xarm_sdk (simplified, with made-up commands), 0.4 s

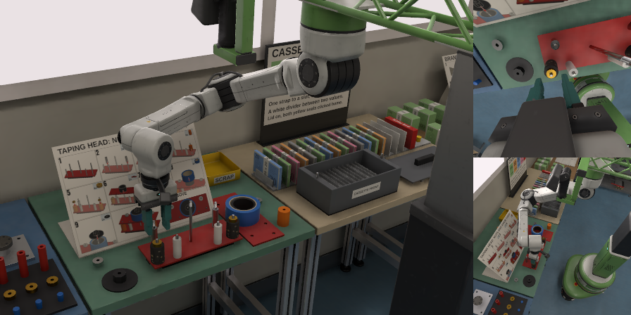R 517 344 125, 0 0 -100, 0 -100 0, 38. Base. Camera -572 830 931, 74 -49 -46, -54 -84 4
arm.set_servo_cartesian([517.4, 343.8, 125.1, 179.8, 0.1, 0.0])
arm.set_gripper_position(345)
base.move(0.0, 0.0, 0.0)

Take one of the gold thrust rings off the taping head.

arm.set_servo_cartesian([516.6, 346.1, 85.9, 180.3, 0.1, 0.0])
arm.set_gripper_position(1)
